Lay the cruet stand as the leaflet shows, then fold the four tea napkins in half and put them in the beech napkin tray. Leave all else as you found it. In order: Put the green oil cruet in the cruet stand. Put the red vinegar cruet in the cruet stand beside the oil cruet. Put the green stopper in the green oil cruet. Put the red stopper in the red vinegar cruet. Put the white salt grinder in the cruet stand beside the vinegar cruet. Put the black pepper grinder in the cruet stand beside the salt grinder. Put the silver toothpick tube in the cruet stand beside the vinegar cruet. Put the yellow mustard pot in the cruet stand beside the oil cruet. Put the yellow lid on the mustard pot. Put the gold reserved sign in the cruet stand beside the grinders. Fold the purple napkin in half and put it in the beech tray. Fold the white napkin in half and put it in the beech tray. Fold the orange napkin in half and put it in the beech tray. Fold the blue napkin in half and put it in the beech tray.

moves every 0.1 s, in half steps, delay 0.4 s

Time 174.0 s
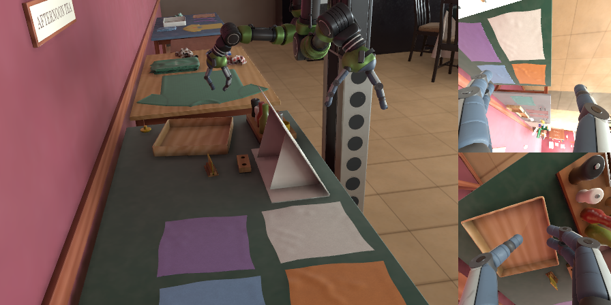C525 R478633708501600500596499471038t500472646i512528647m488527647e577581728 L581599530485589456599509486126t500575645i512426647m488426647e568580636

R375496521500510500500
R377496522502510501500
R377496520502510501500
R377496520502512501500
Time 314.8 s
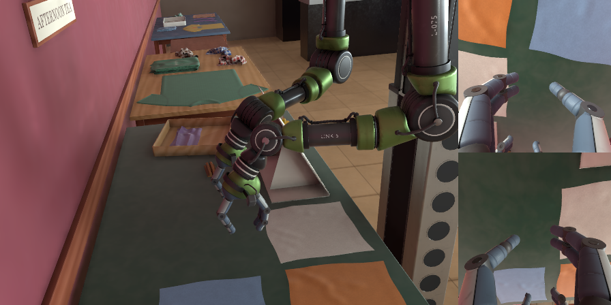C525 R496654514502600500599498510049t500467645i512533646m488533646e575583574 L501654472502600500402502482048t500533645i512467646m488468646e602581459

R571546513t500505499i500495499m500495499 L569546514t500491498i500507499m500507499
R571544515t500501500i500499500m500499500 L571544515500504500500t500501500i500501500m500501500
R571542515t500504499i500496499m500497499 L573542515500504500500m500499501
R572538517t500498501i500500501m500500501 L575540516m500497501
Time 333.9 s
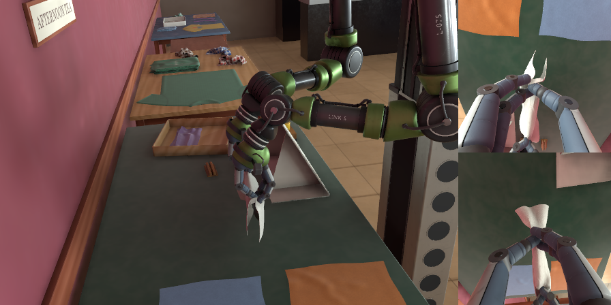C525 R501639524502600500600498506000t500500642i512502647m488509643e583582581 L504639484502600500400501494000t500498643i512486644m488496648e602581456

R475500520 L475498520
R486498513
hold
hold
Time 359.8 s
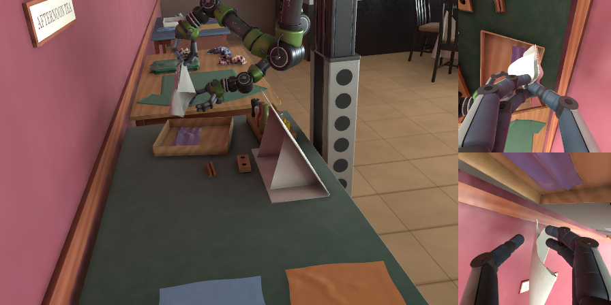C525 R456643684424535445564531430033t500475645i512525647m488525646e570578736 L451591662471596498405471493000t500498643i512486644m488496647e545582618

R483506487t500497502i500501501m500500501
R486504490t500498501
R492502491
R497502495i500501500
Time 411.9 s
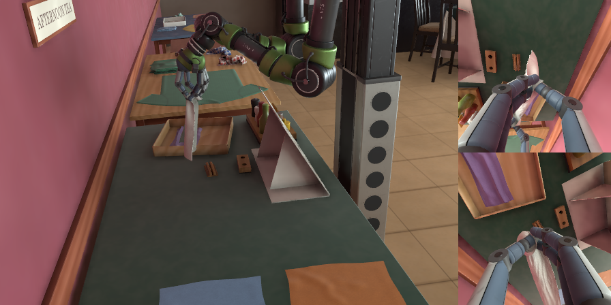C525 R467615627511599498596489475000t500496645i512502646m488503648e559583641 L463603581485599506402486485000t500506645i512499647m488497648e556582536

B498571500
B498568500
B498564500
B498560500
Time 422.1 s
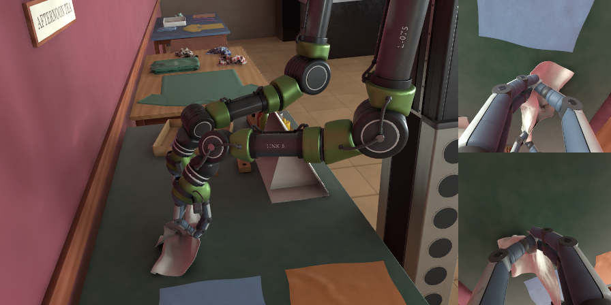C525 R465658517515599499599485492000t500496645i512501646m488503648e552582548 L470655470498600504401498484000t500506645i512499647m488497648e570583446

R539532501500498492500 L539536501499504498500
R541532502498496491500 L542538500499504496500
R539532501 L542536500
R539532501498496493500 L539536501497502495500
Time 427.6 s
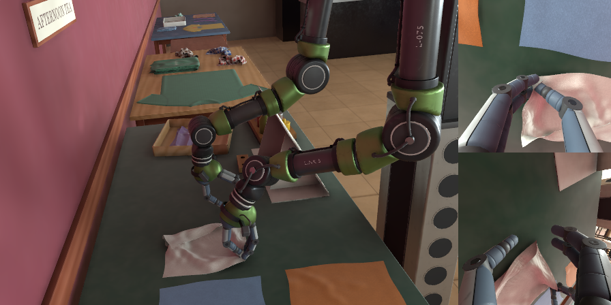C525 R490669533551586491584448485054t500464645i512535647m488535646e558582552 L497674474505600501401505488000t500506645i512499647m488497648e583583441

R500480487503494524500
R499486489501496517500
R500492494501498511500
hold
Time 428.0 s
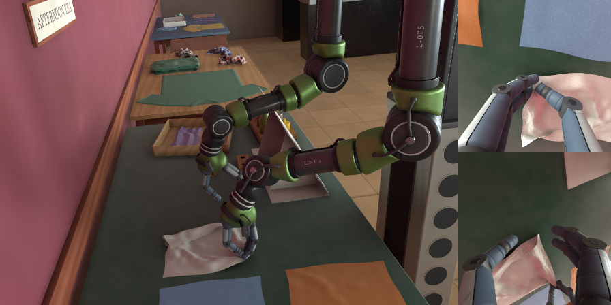C525 R488663531530595496594469487054t500464645i512535647m488535646e569583555 L497674474505600501401505488000t500506645i512499647m488497648e583583442

hold
hold
R502496499499506502500t500504500i500496500m500496500
R505494497501512504500t500505500i500495500m500495500
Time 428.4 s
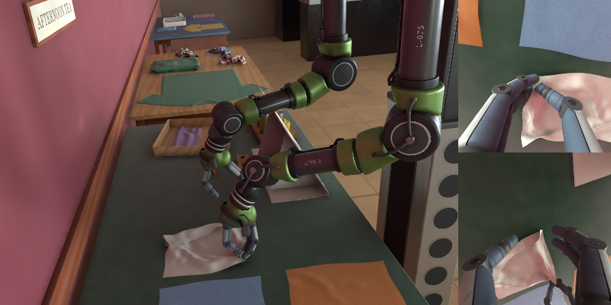C525 R488661530521598498597478489054t500464645i512535647m488535646e572583556 L497674474505600501401505488000t500506645i512499647m488497648e583583442

R508494494500520508500i500495500
R511496491499526510500t500505500i500495500m500495500
R512498489499532512500t500502500i500499500m500499500
R512500487500538515500t500508499i500494499m500494499
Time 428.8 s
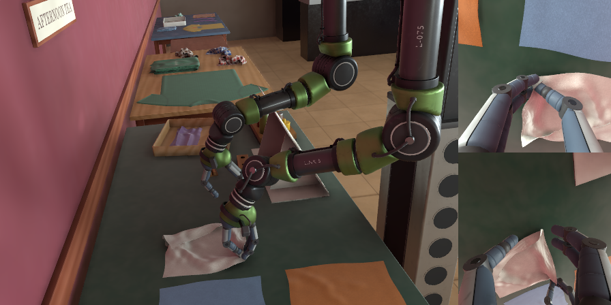C525 R488661529521598498597479488051t500465645i512534647m488534646e572583556 L497674474505600501401505488000t500506645i512499647m488497648e583583442

R512502487499540516500t500503500i500497500m500498500
R514504487499542516500t500509498i500492499m500492499
R514508487499542516500t500498501i500501501m500500501
R515510486499542516500
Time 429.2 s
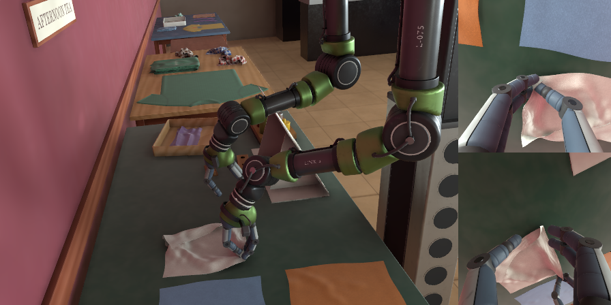C525 R489661528514599494595485471041t500471645i512529647m488529646e575582558 L497674474505600501401505488000t500506645i512499647m488497648e583583442

R515512486499540516500i500503500
R515514486499540516500
R515516486499540516500
R513518485499542516500
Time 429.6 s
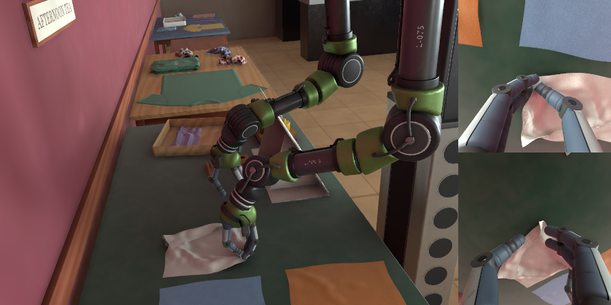C525 R491662526503600492586493450035t500474645i512526647m488526647e578582560 L497674474505600501401505488000t500506645i512499647m488497648e583583442

R513518485498540514500
R512520487498536514500
R509518490499530510500
R509516492500522508500
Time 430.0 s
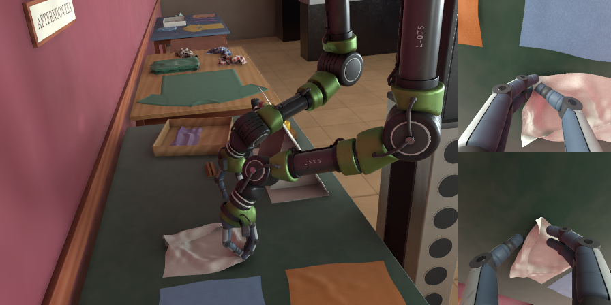C525 R492664523492599492573501432038t500472646i512527646m488527647e577582562 L497674474505600501401505488000t500506645i512499647m488497648e583583442

R506510495
R505506497499506502500
hold
hold
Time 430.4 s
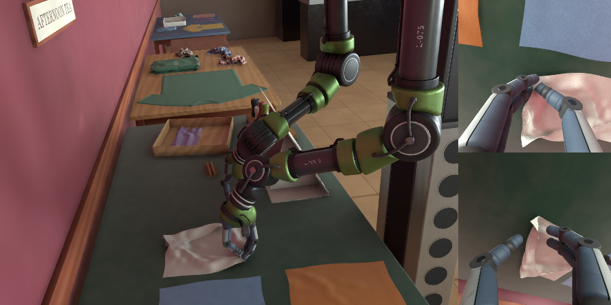C525 R494667521484599494560505420038t500472646i512527646m488527647e575582562 L497674474505600501401505488000t500506645i512499647m488497648e583583442

hold
R500510500
R498520499
R496532499
R494538498
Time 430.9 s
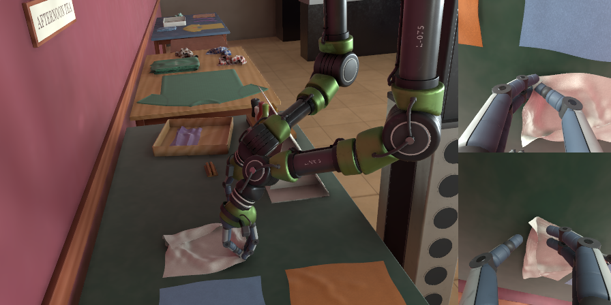C525 R494668521483598494558505418038t500472646i512527646m488527647e575582562 L497674474505600501401505488000t500506645i512499647m488497648e583583442

R494540498
R494536498
R498528499
R498520499
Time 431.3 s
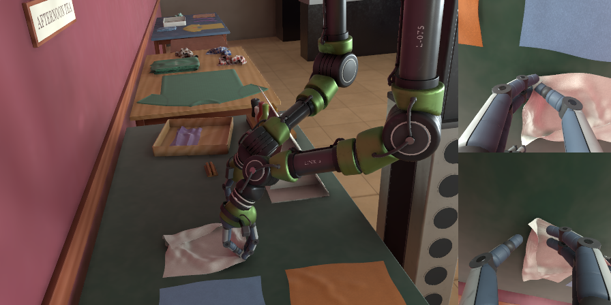C525 R493671521483598494558505418038t500472646i512527646m488527647e574582561 L497674474505600501401505488000t500506645i512499647m488497648e583583442

R501512498
R500508500
R502504501
hold
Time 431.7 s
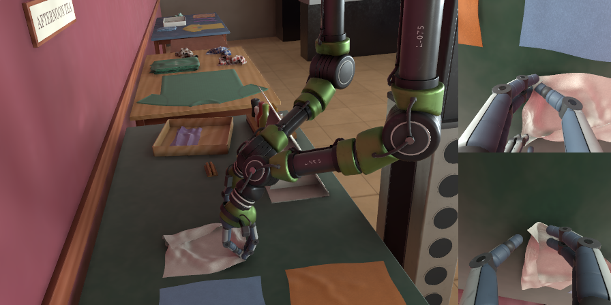C525 R492677521483598494558505418038t500472646i512527646m488527647e570583558 L497674474505600501401505488000t500506645i512499647m488497648e583583442

hold
Rt500505500i500496501m500495500
Rt500506500m500494500
Rt500506500i500495500m500494500
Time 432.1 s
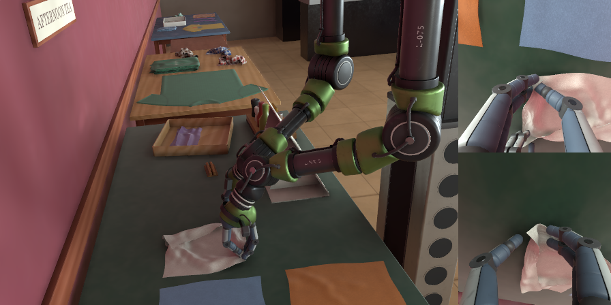C525 R492679521483598494558505418038t500472646i512527646m488527647e570583557 L497674474505600501401505488000t500506645i512499647m488497648e583583442

Rt500506500i500494500m500494500
Rt500506500i500494500m500494500
Rt500506500i500494500m500494500
Rt500506500i500494500m500494500
Rt500506500i500494500m500494500
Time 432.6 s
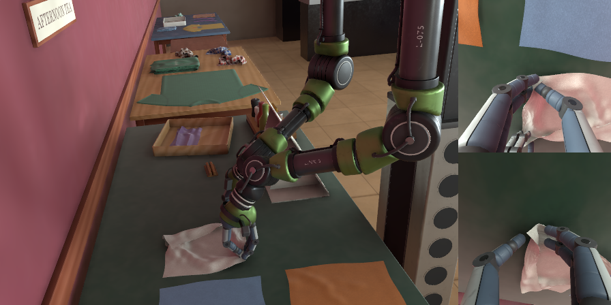C525 R492679521483598494558505418027t500478646i512523647m488521647e570583557 L497674474505600501401505488000t500506645i512499647m488497648e583583442

Rt500506500i500494500m500494500
Rt500506500i500494500m500494500
Rt500506500i500494500m500494500
Rt500506499i500494499m500494499
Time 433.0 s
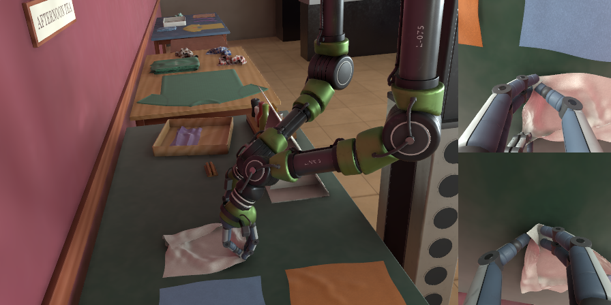C525 R492679521483598494558505418013t500485646i512516647m488514647e570583557 L497674474505600501401505488000t500506645i512499647m488497648e583583442

Rt500506499i500494499m500494499
Rt500507499i500493499m500493499
Rt500502499
Rt500506498i500494498m500494498
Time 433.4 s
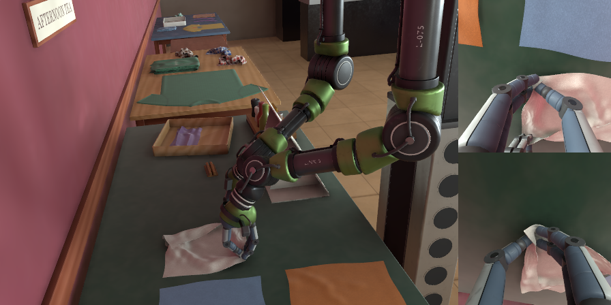C525 R492679521483598494558505418001t500491646i512510647m488508647e570583557 L497674474505600501401505488000t500506645i512499647m488497648e583583442

Rt500515493i500488495m500488495
Rt500522489i500483492m500484492
Rt500524487i500481491m500482490
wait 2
Ri500483491
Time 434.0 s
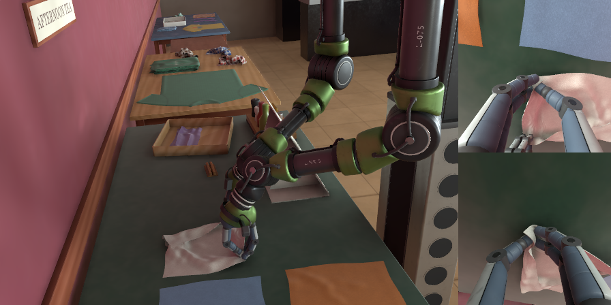C525 R492679521483598494558505418000t500492647i512508648m488506648e570583557 L497674474505600501401505488000t500506645i512499647m488497648e583583442

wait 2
Ri500483492
R502498501
R502494501498504499500 L502494501
R502488501496508499500 L502490501
R501480502494512500500 L502484501501500502500
R501474502494514500500 L502478501
R499466502492518500500 L502472501
R499462502492520500500t500520489 L499468502501502502500
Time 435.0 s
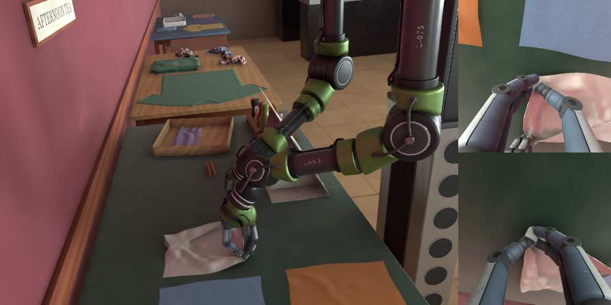C525 R492679521483598494557504418000t500494646i512507647m488505647e570583557 L497674474505600501401505488000t500506645i512499647m488497648e583583442

R498458501490522499500 L500466500501502502500
R499458502490524499500 L500464500503502505500
R499456504487524500500m500483492 L499462502
R499456504487524500500 L498462501503500505500
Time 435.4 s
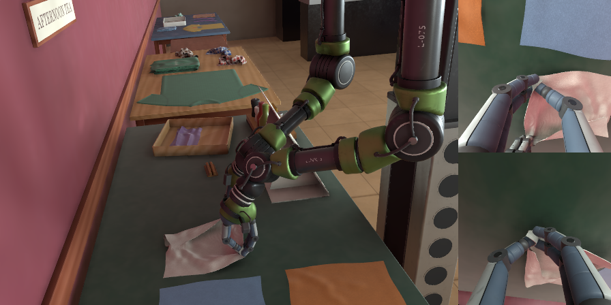C525 R492674521483598491550501413000t500495646i512506647m488505647e572583559 L496671474504600501401504488000t500506645i512499647m488497648e584582441

R499456504485526502500 L498462501
R497454503483528501500 L498460501501500504500
R497454503480530503500 L496458501501500504500
R496454505478532504500 L496458501501500504500
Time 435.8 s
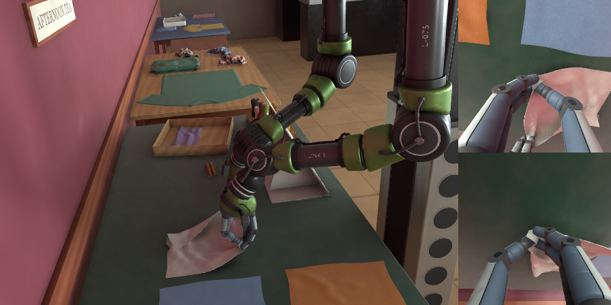C525 R491669521482598488540496408000t500495646i512506647m488505647e573582559 L496666474502600502401502489000t500506645i512499647m488497648e587582440

R494452505474532505500 L494456500501498504500
R493450504472534504500 L492454500500498506500
R491450503472534504500 L490452499500498506500
R488450505470536504500 L487452500500500506500
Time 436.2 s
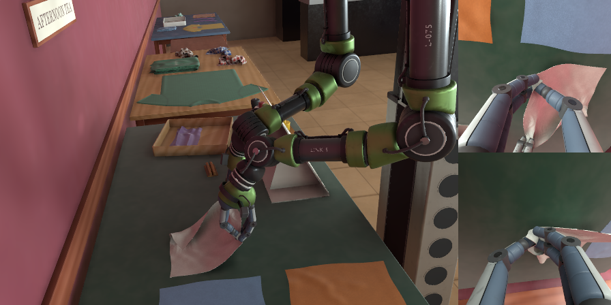C525 R491662521479596482526488404000t500495646i512506647m488504647e576582561 L495660474500600503401500489000t500506645i512499647m488497648e588582439

R486450504469536506500 L487452500500500506500
R486450504467536505500 L487452500498498506500
R488452505468534503500 L487452500498498508500
R488452505466534501500 L487452500498498508500
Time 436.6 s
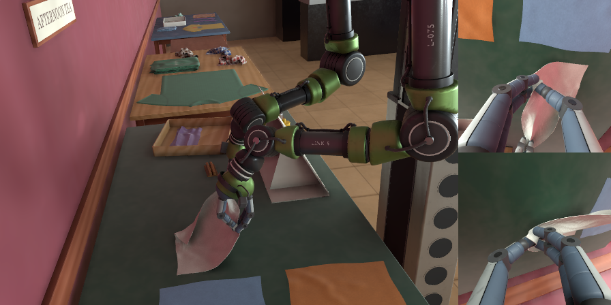C525 R489653522472592472506472404000t500495645i512506647m488504647e580581562 L493652474496600504401497488000t500506645i512499647m488497648e590582438

R488454505467532499500 L487452500498498508500
R488454505467530499500 L488454499498498506500
R486454504468528497500 L485454500496498505500
R486454504468526495500 L485454500496498505500
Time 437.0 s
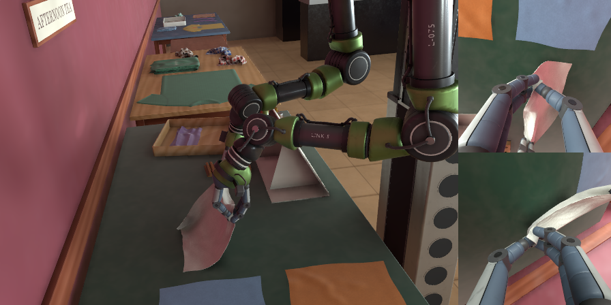C525 R487646522464586463491458410000t500495645i512506647m488504647e583581562 L491645474493600503401494487000t500506645i512499647m488497648e590582438

R484454504469524493500 L485454500496498507500
R484454504471522493500 L487454500
R486454504471520492500 L487456500498498508500
R486456504473518492500 L487456500
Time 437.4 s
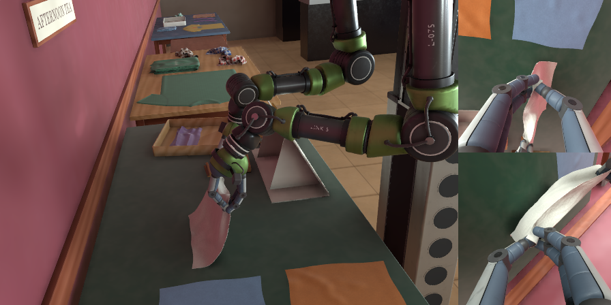C525 R484638523458578454474441424000t500496645i512506647m488504647e586581560 L488637474489599502401489486000t500506645i512499647m488497648e589582438

R488458505475516493500 L488458499496500505500
R489460503478514491500 L488460499496500505500
R489462503479512492500 L490462499496500505500
R489462503481512492500 L490462499498498506500
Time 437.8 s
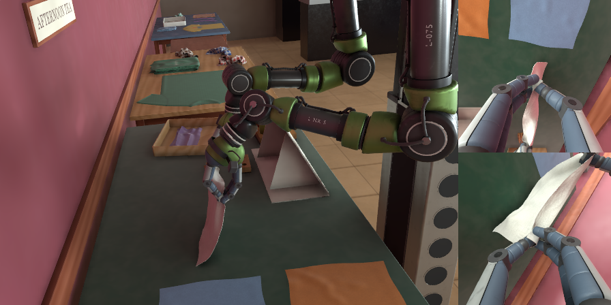C525 R482631523455572448464432436000t500496645i512506647m488504647e585581558 L486631474486599500402486486000t500506645i512499647m488497648e589582438

R491464503483510493500 L492464500
R491466503486510492500 L492464498499500504500
R493466504488508492500 L492466498499500504500
R491466503490508493500 L492466498499500504500
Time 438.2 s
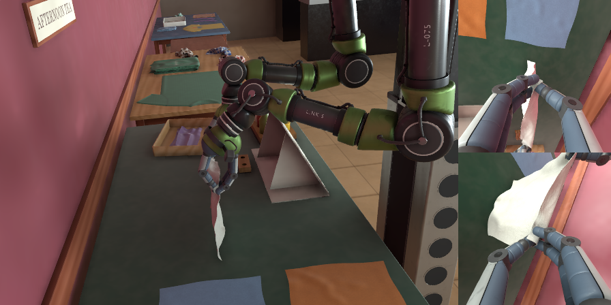C525 R479625524453567443456426449000t500496645i512506647m488504647e583581556 L484624474483599498402483486000t500506645i512499647m488497648e587582439

R493468502490508493500 L494468498499500504500
R493470502492508493500 L494470500501500504500
R496474501491508495500 L496472501
R495476503493506496500 L496476499
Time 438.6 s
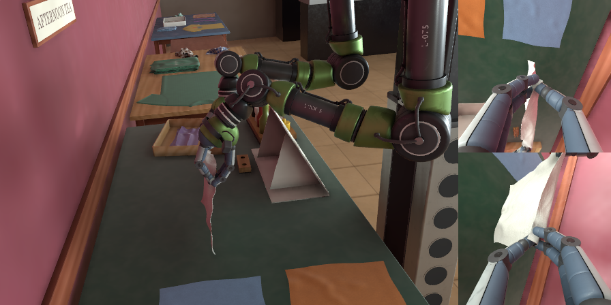C525 R477619524453564439449424459000t500496645i512506647m488503647e580582555 L482618474481598498403481485000t500506645i512499647m488497648e586582440

R498482501493506496500 L498480499499500502500
R498486501495504496500 L500486500
R500490500 L500490500499500502500
hold
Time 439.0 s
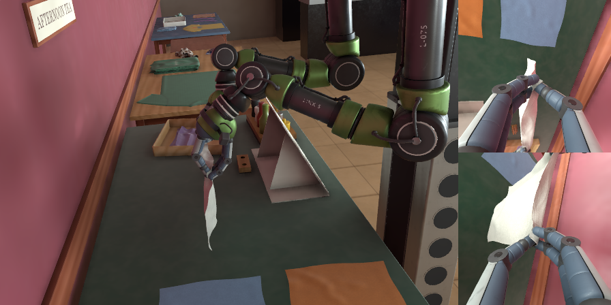C525 R476614525453563438445424465000t500496645i512505647m488503647e577582554 L481614474479598498403479485000t500506645i512499647m488497648e585582440

hold
hold
hold
hold
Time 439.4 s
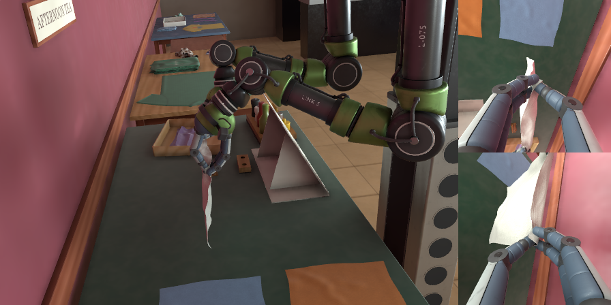C525 R475612525452562438443424468000t500496645i512505647m488503647e576582554 L480611474478598498404478485000t500506645i512499647m488497648e584582441

hold
hold
hold
hold
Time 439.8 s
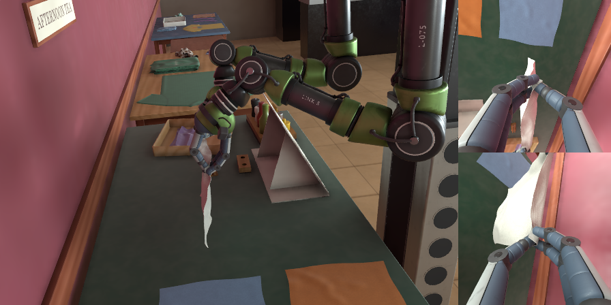C525 R475612525452562438443424469000t500496645i512505647m488503647e576582554 L480611474478598498404478485000t500506645i512499647m488497648e584582441

hold
hold
hold
hold
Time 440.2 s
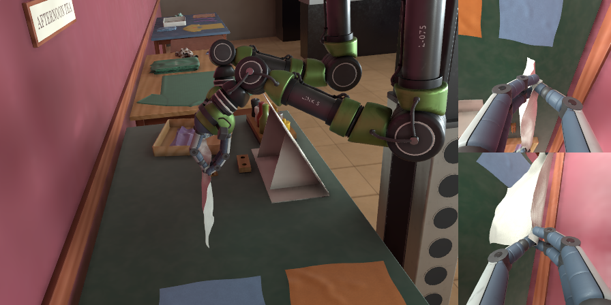C525 R475612525452562438443424469000t500496645i512505647m488503647e576582554 L480611474478598498404478485000t500506645i512499647m488497648e584582441

hold
hold
hold
hold
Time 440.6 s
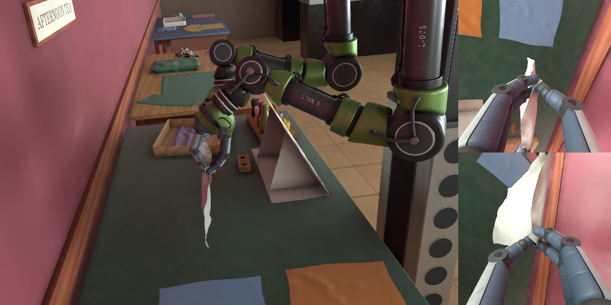C525 R475612525452562438443424469000t500496645i512505647m488503647e576582554 L480611474478598498404478485000t500506645i512499647m488497648e584582441

hold
hold
hold
hold
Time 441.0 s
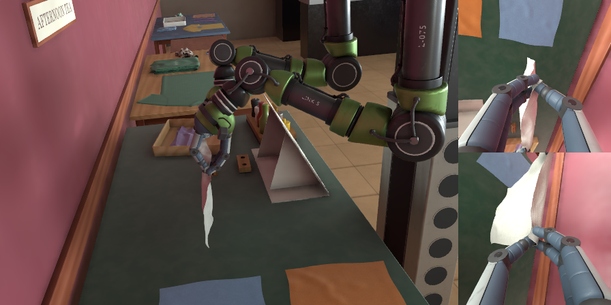C525 R475612525452562438443424469000t500496645i512505647m488503647e576582554 L480611474478598498404478485000t500506645i512499647m488497648e584582441

B500498500
B500493500
B500487500
B500481500
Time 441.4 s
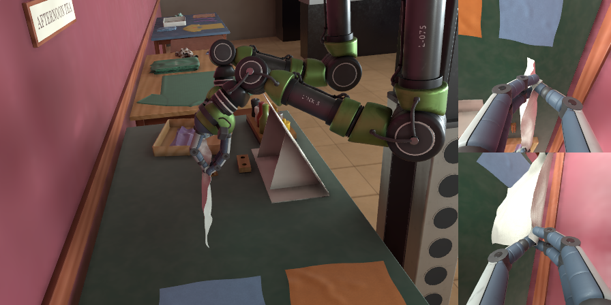C525 R475612525452562438443424469000t500496645i512505647m488503647e576582554 L480611474478598498404478485000t500506645i512499647m488497648e584582441

R502500507 B501475500
B501468500
B501462500
B500457500
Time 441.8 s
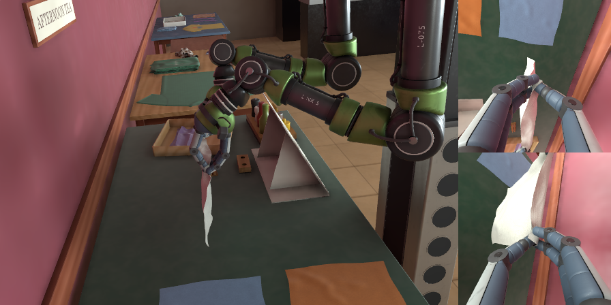C525 R475612527452562438443425468000t500496645i512505647m488503647e576582559 L480611476478598498404478485000t500506645i512499647m488497648e584582445

B501453500
B501448500
B501443500
L501500502 B501439500
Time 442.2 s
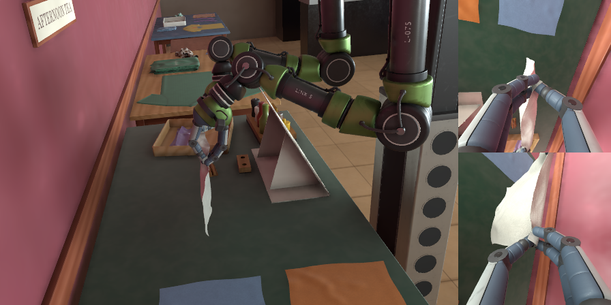C525 R473612539452562438443425468000t500496645i512505647m488503647e574582569 L478611488478598498404478485000t500506645i512499647m488497648e582582455

B501436500
B501434500
B501431500
B502429500
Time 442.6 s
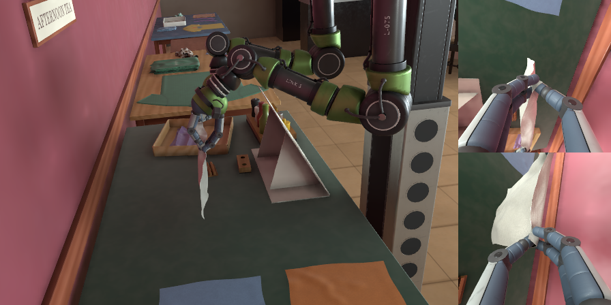C525 R471612563452562438443425468000t500496645i512505647m488503647e571582596 L476611512478598498404478485000t500506645i512499647m488497648e579582482

B502428501
B501428501
B501427500
B501428500
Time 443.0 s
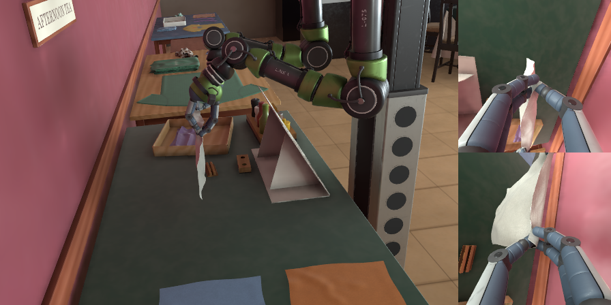C525 R467612591452562438443424468000t500496645i512505647m488503647e568582624 L472611539478598498404478485000t500506645i512499647m488497648e576582510

B502429500
B501431500
B501432500
B501435500
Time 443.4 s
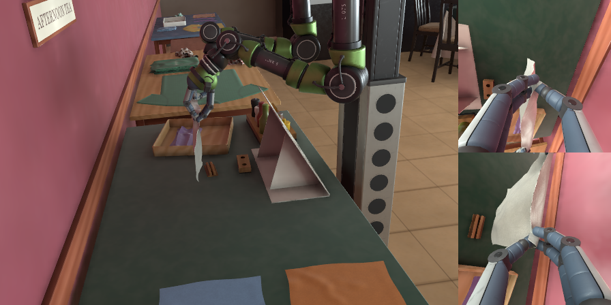C525 R464612616453562438443424468000t500496645i512505647m488503647e565582646 L469611565478598498404478485000t500506645i512499647m488497648e573582532

B501439500
B501443500
B501447500
B501451500
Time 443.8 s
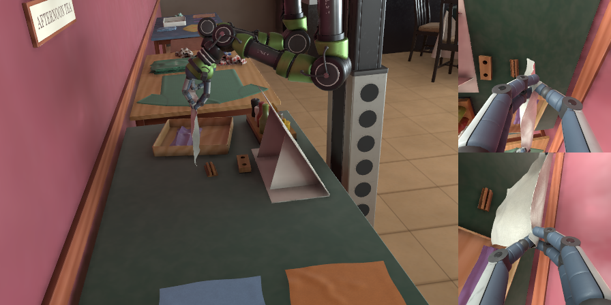C525 R460612645453562438443424468000t500496645i512505647m488503647e561582674 L465611594478598498404478485000t500506645i512499647m488497648e570582561

B501456500
B501461500
B501467500
B500473500
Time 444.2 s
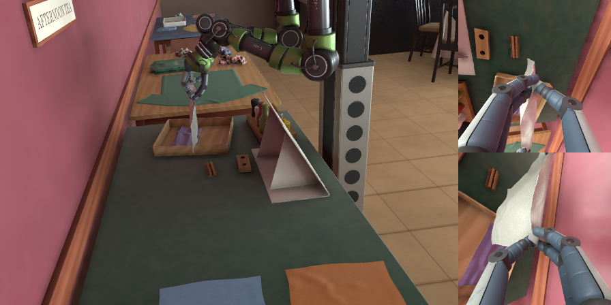C525 R457612671453562438443424469000t500496645i512505647m488503647e558582703 L462611620478598497404478485000t500506645i512499647m488497648e566582589

B500479500
B500485500
B500492500
hold
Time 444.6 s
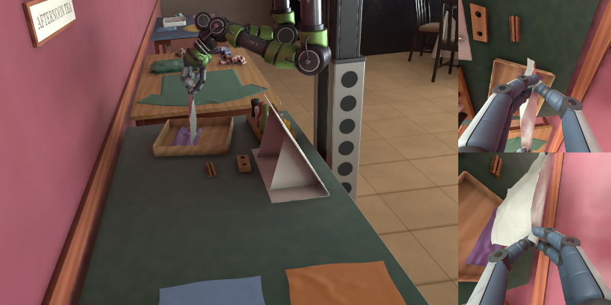C525 R455612685453562438443424469000t500496645i512505647m488503647e556582714 L460611634478598497404478485000t500506645i512499647m488497648e565582601

hold
hold
hold
hold
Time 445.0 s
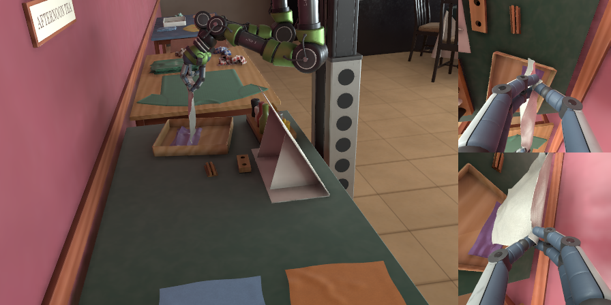C525 R455612692453562438443424469000t500496645i512505647m488503647e556582721 L460611641478598497404478485000t500506645i512499647m488497648e564582607

hold
hold
hold
hold
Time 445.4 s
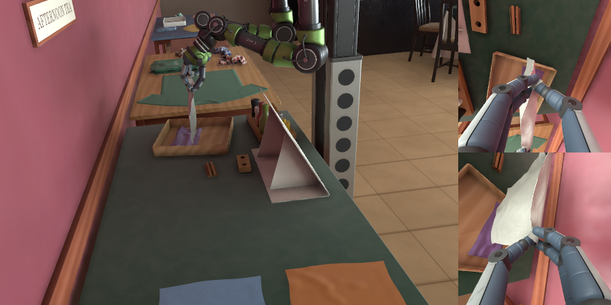C525 R455612691453562438443424468000t500496645i512505647m488503647e556582721 L460611640478598498404478485000t500506645i512499647m488497648e564582607

hold
hold
hold
hold
